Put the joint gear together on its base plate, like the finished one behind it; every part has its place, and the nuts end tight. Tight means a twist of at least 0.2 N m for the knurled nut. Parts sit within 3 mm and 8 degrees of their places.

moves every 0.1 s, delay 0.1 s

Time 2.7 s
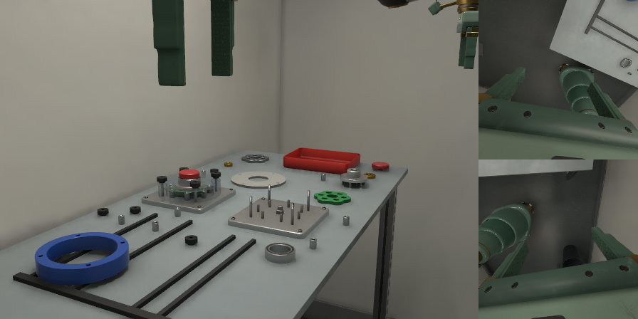C514 R641517562499600501529500596110e582473521 L493510363500600500530500595110e543468313

hold
R500501500 L500501500
R500505500e499506500 L500506500e500502499
R500511500e499511501 L500511500e499507498
R500516500e498516502 L500516500e499512498
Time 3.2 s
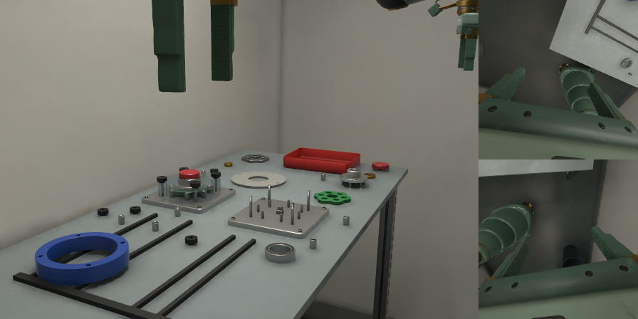C514 R641520562500600500529500596110e582476521 L493512363500600500530500596110e543470312

R500521500e498521502 L500521500e499516498
R501526500e498525502 L500526500e499519498
R501523500e498523502 L501524500e499519498
R500519500e498520502 L501520500e498517498
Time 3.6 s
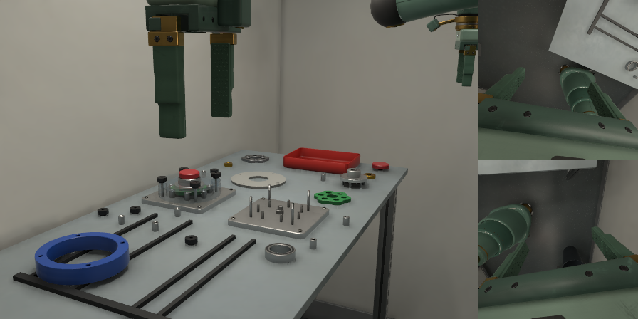C514 R641530562500600501529500596110e581485522 L493523363500600500530500595110e542477311

R500518499e497518503 L500518499e498517499
R500519499e497519503 L500519499e498519499
R500519500e497519503 L500518500e498518499
R500518500e497519504 L500518500e497517499
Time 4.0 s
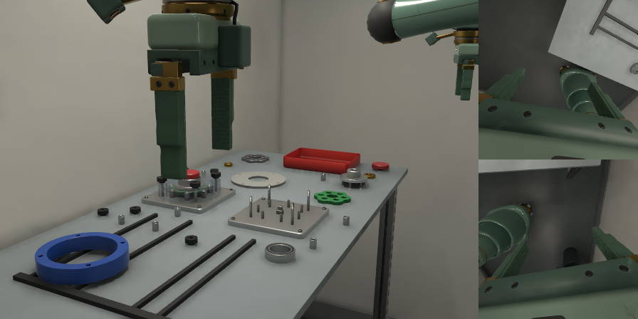C514 R641538562500600501529500596110e580493523 L493531363500600500530500595110e542485311

R501521500e497521504 L501521500e497520499
R501521500e497521504 L501521500500500499500e497520499
R500521500e497521504 L500521500e497520499
R500519500e497520504 L500520500e497520498
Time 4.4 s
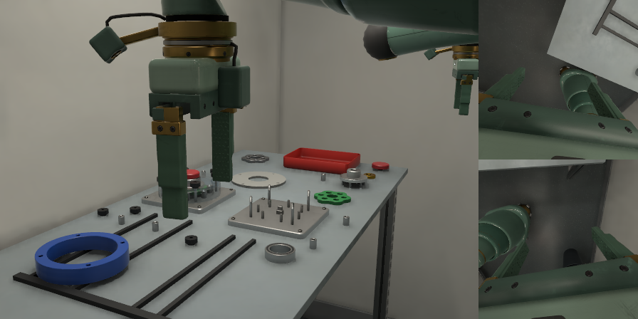C514 R641547562500600501529500596110e579502525 L493540363501600500530500595110e541494310

R500519500500500499500e497519504 L500519500e498519498
R501519500e497519504 L500519500e498519498
R501519500e497519505 L501519500e498519498
R501519500e498519506 L501519500e498519497
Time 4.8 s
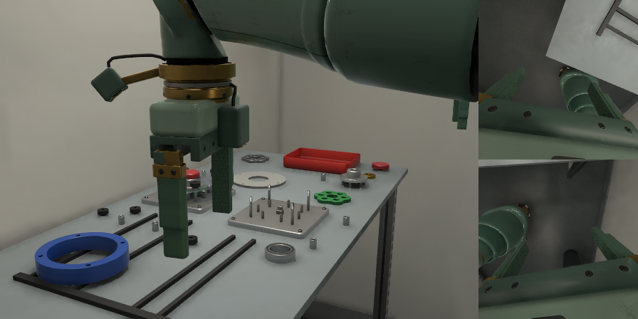C514 R641555562500600501529499596110e578511526 L493548363500600500530500596110e540502309

R501520500e497519506 L501519499e498520497
R500520500e497519506 L500519499e497520497
R500519499e497519507 L500518500e497519498
R501516499500500501500e497516508 L501516500e497519497
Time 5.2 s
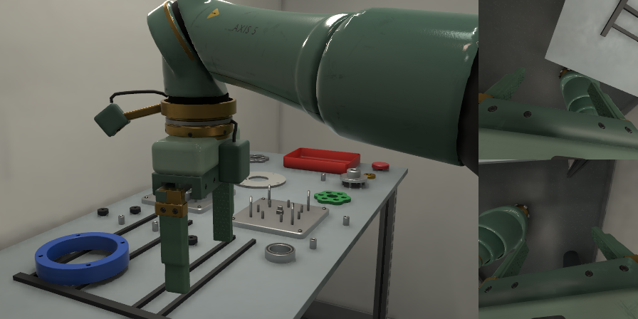C514 R641564562500600500529499596110e576519529 L493557363500600500530500596110e539510308

R501511500e499510507 L501510500500500501500e498514497
R501506500 L501504500
hold
hold
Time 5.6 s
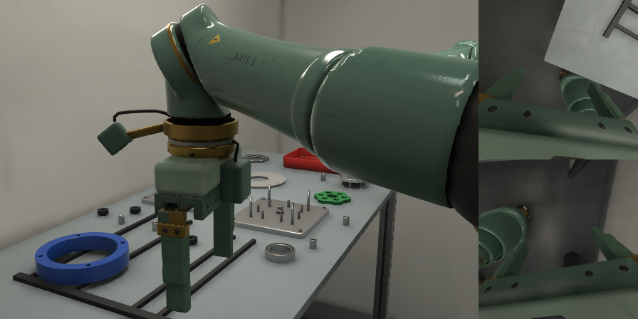C514 R641567562499600501529500596110e576522531 L493559363499600500530500595110e538514307

hold
hold
hold
B502497498
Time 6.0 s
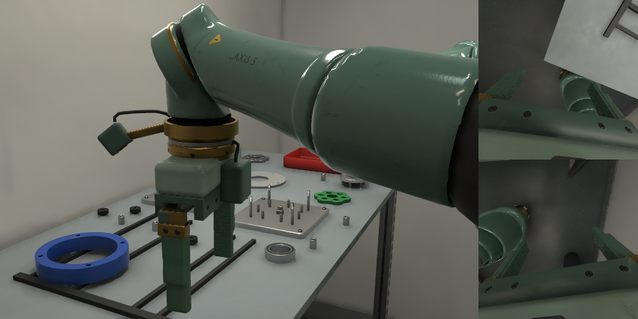C514 R641567562500600501529500596110e576522531 L493560363499600500530500596110e538514307

B505490494
L500500501 B510480488
B516470482
B519462478
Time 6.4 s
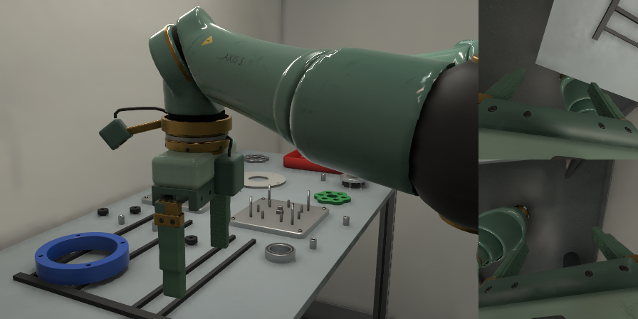C514 R645567570500600501533499595110e578522542 L490560376499600500533500594110e533514319

B522456475
B523453473
B524453472
B523455473
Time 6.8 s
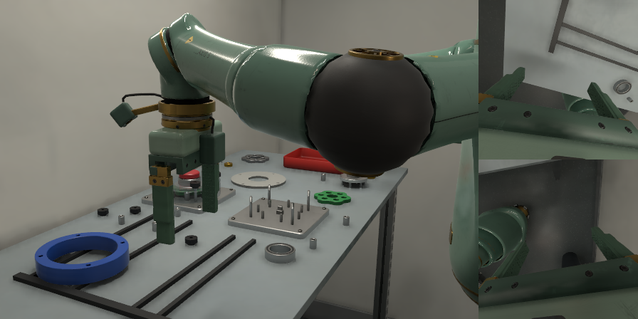C514 R654567590500600501540500592110e586522567 L484560409500600500540500592110e523514349

B520461476
B516467481
B512476486
B507487492
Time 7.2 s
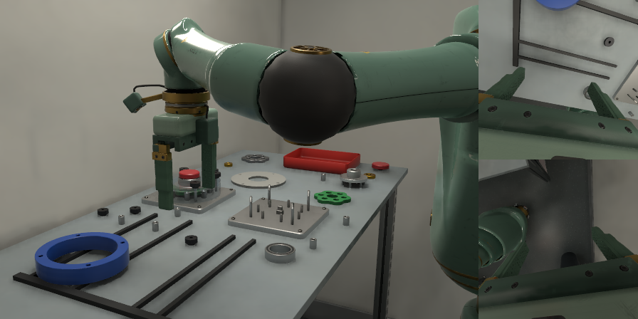C514 R662568605500600500545500589110e592522585 L482560434500600500545500589110e517514371

hold
hold
hold
hold
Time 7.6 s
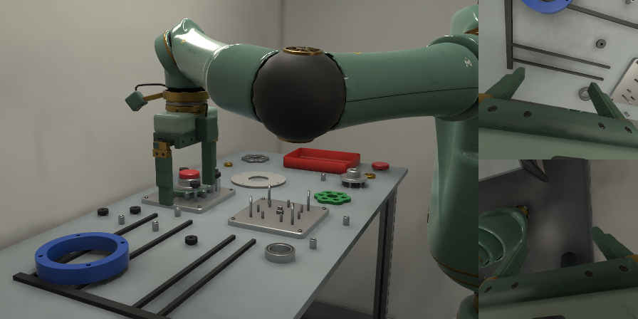C514 R662567605500600501546500589110e593522586 L482560435500600500546500589110e517514373

hold
hold
hold
hold
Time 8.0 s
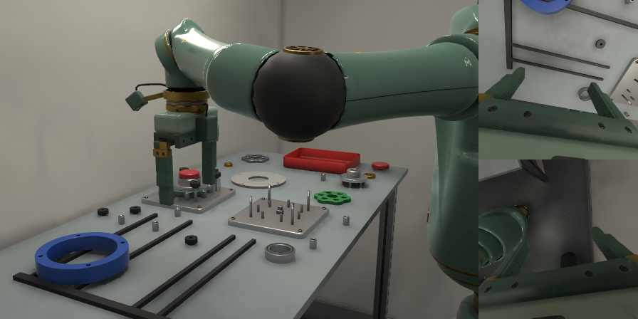C514 R662567605500600501546500589110e593522586 L482560435500600500546500589110e517514373

hold
L506501503500501500460
L513503506500502500460
L520505510500504500460
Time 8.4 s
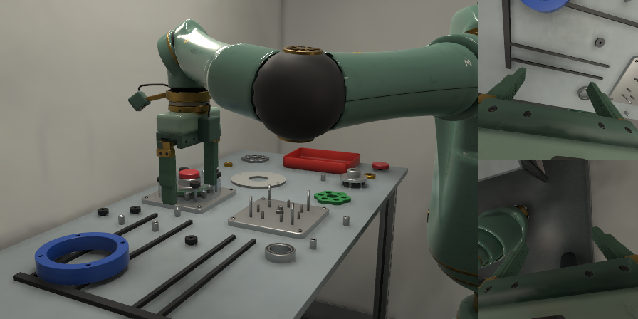C514 R662567605500600501546500589110e593522586 L484560436499600500547500588075e517514373

L526506513500505500460
L534508517500506500466
L540509520500508500500
L542510521500509499500
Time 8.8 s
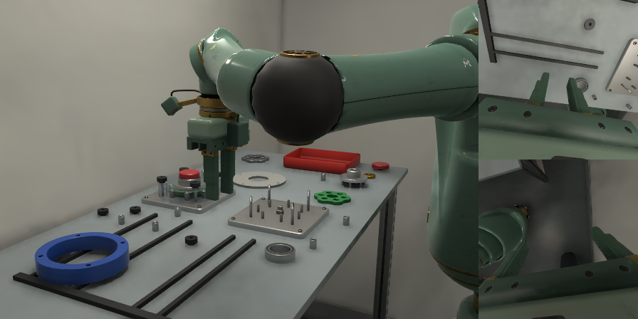C514 R662567605500600501546500589110e593522586 L498564444499600500555501583032e516515374

L542510521500508499500
L543511521500508499500
L542512519500508499500
L543512520500508499500
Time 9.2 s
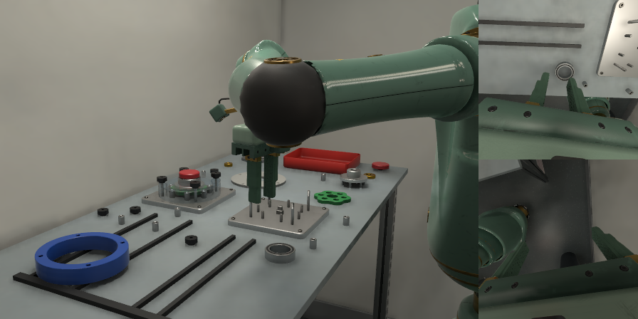C514 R662567605500600501546500589110e593522586 L516569453500600500565501576032e512518381

L542511520501508500500
L539514519501507500500
L534517516500506499500
L522520511500504499500
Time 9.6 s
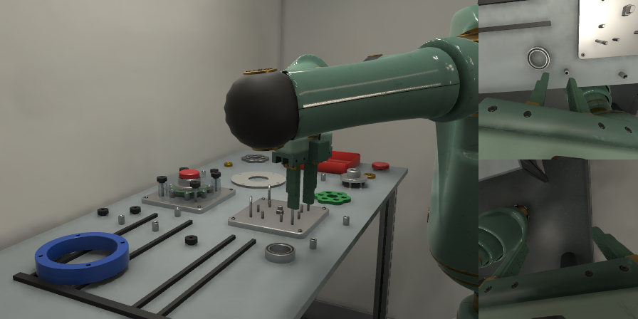C514 R662567605500600501546500589110e593522586 L532575461499600500572501569032e508522393

L512523506
L506520503
L504514501
L502507500
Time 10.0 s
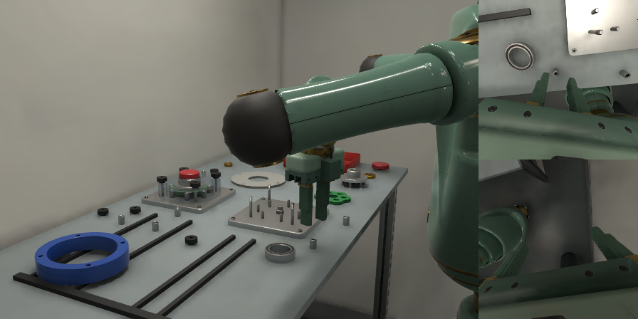C514 R662567605500600501546500589110e593522586 L536583463500600500574500568032e508528396

hold
L500500500
hold
L500500500
L499502499
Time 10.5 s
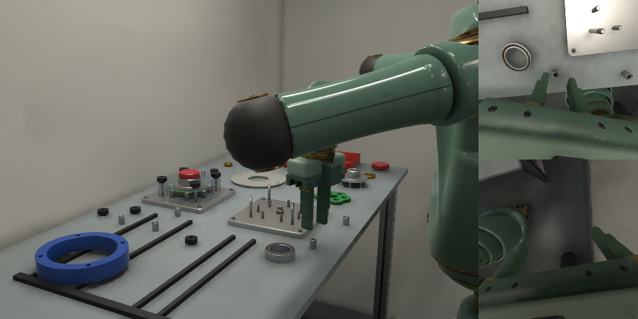C514 R662567605500600501546500589110e593522586 L536584463500600500574500568032e508528396

L499506497e503508496
L499510497
L499512497
L499513498
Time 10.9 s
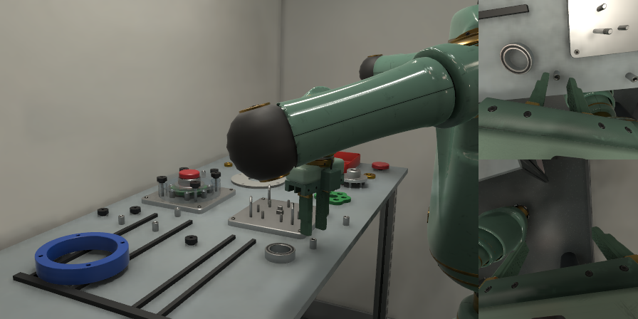C514 R662567605500600501546500589110e593522586 L535588462500600500573500568032e509532394

L499513498
L500510499
L500507500
hold
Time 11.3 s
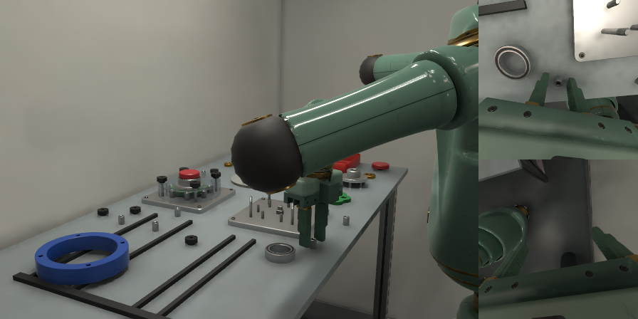C514 R662567605500600501546500589110e593522586 L535593461500600500574500568032e510535394

hold
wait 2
L501500500500499500468
hold
hold
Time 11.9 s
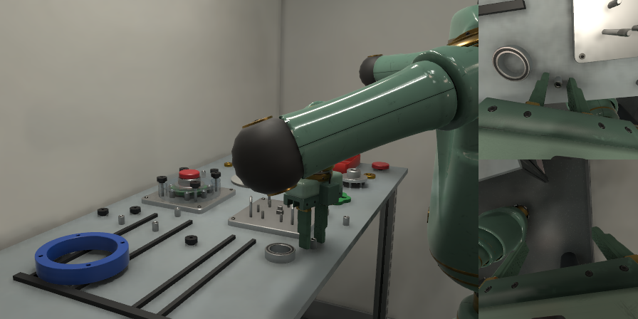C514 R662567605500600501546500589110e593522586 L535593461500600500573500568014e511535394

L500499499
hold
hold
hold
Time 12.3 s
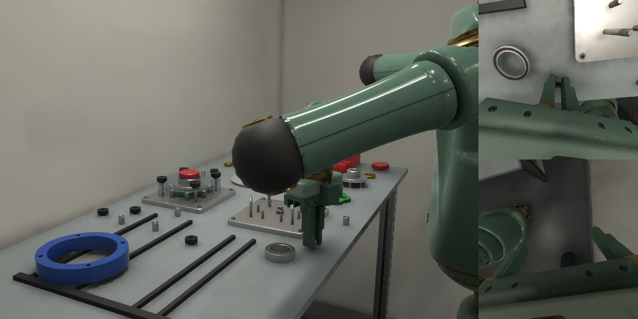C514 R662567605500600501546500589110e593522586 L535593461500600500573500568012e511535393

L501494500
L501486500
L501479500
L500473500
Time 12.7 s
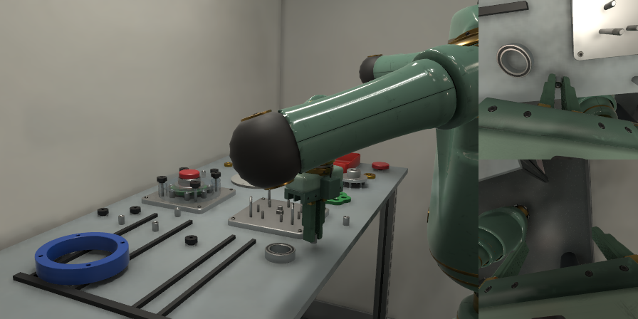C514 R662567605500600501546500589110e593522586 L535587461500600500573500568012e509531394

L498466503
L495462508
L489472520500499500500
L483485532500498500500
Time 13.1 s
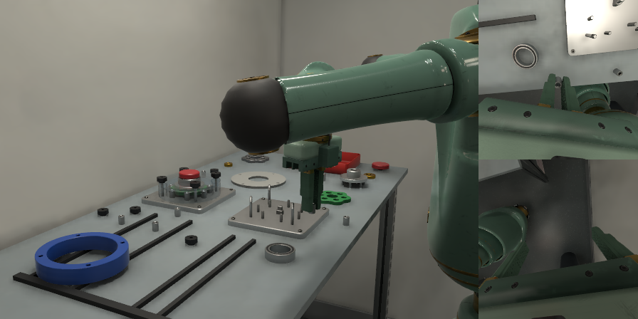C514 R662567605500600501546500589110e593522586 L533574466500600500573500569012e506521398

L480495537500498500500e495501533
L479499539500498500500
L479500539501498501500
L478500539501498501500
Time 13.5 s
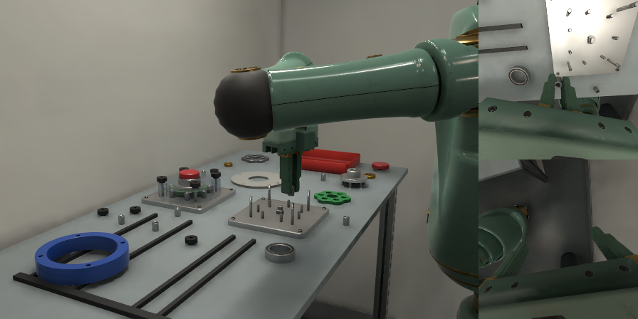C514 R662567605500600501546500589110e593522586 L524572482500600499570500571012e504521413

L478500538501497501500
L478501537
L480505533501498501500
L483511528501498501500e506513524
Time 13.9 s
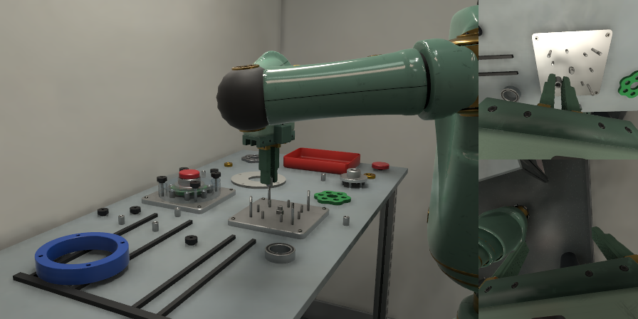C514 R662567605500600501546500589110e593522586 L514573497500600499568500573012e505521426

L488518518
L493522508
L497520502
L499515500
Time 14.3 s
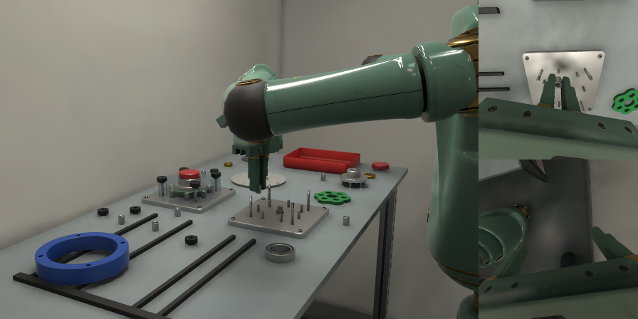C514 R662567605500600501546500589110e593522586 L511581502500600500567500574012e507528430

L501508499
L501503499
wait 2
L500500500
L500501501
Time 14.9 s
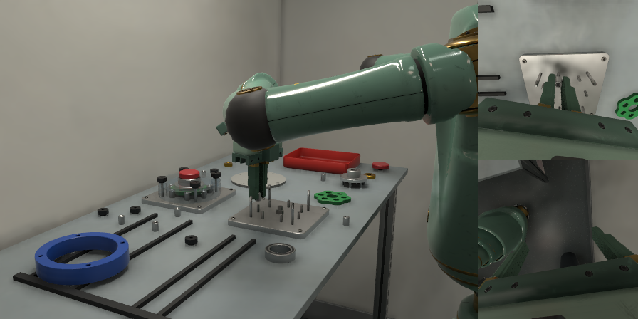C514 R662567605500600501546500589110e593522586 L511583502499600500567500574012e507529430

L500503501
L501503500
L501502500
L501501500
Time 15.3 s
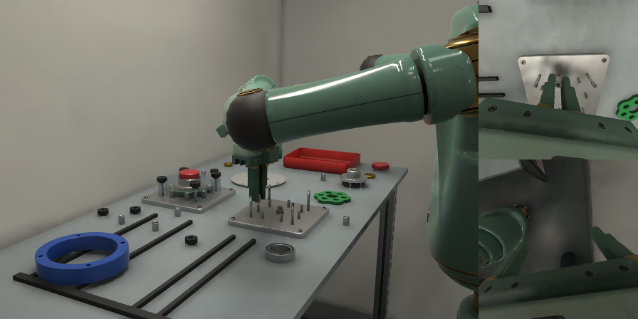C514 R662567605500600501546500589110e593522586 L511585503499600500567500574012e508530431

L500501500
hold
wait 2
L501500499
L502501499
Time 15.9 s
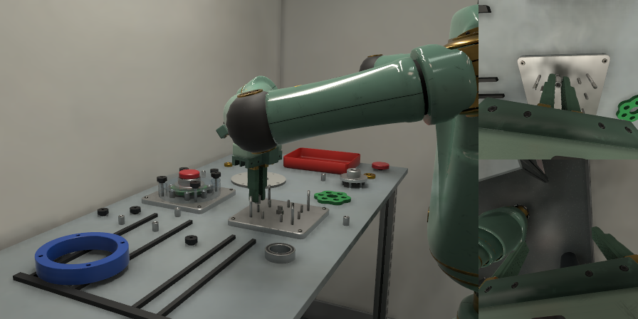C514 R662567605500600501546500589110e593522586 L511585503499600500567500574012e508530431

hold
L501501500
hold
hold
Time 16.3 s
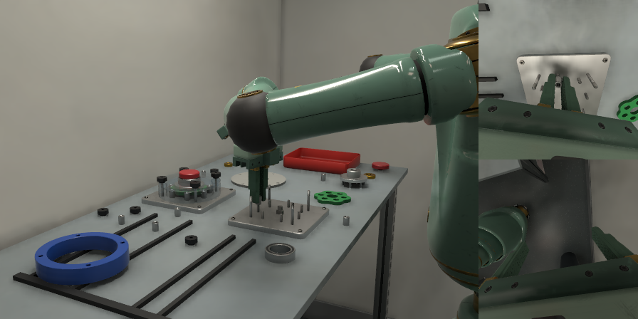C514 R662567605500600501546500589110e593522586 L511586503499600500567500574012e508531431

hold
L500500499
L500501499
L500502500
L500502500
L500503500
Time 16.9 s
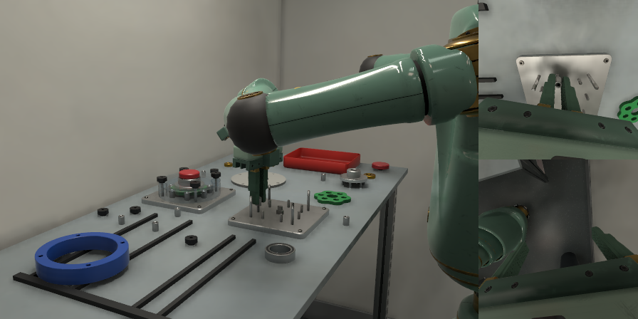C514 R662567605500600501546500589110e593522586 L511586503499600500567500574012e508531431

L500505499
L500505499
L500504499
L500504500
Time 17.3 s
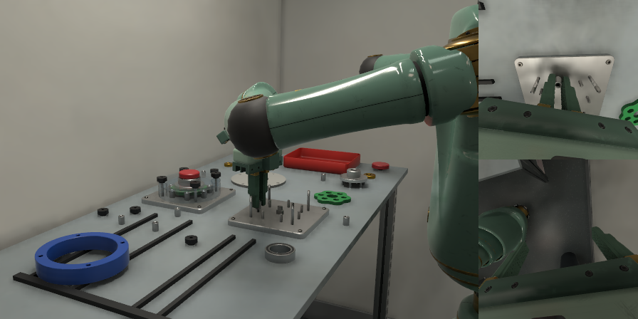C514 R662567605500600501546500589110e593522586 L511588503499600500567500574012e508533430

L500503500
L500502500
hold
L500500499
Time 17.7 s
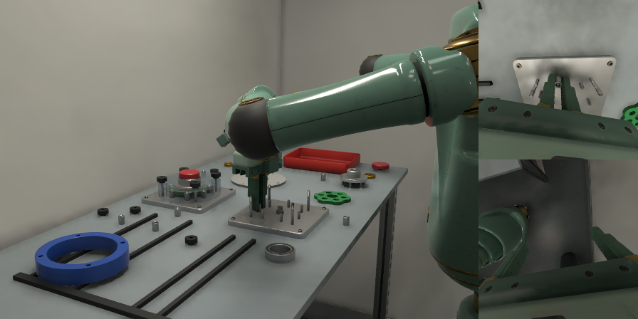C514 R662567605500600501546500589110e593522586 L511590503499600500567500574012e509533430

hold
hold
L500500500
L500501500500500500518
hold
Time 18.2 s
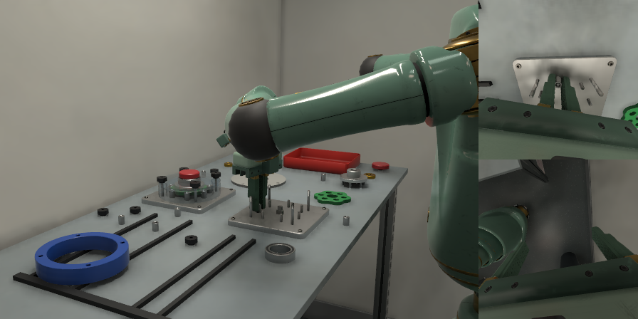C514 R662567605500600501546500589110e593522586 L511590503499600500567500574025e509533430

hold
hold
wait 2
L501493500
L501485499
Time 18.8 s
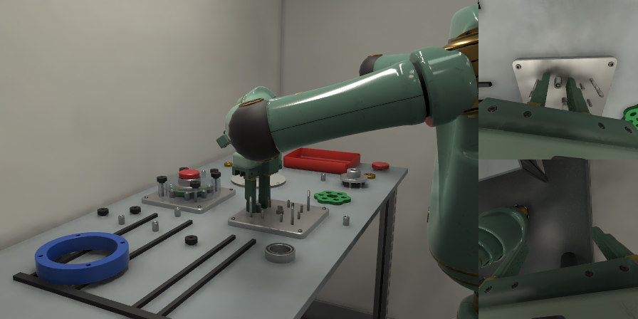C514 R662567605500600501546500589110e593522586 L511589503499600500567500574030e508533430

L500476499
L502470498500499500500
L511472496500495499500
L522478494499490500500
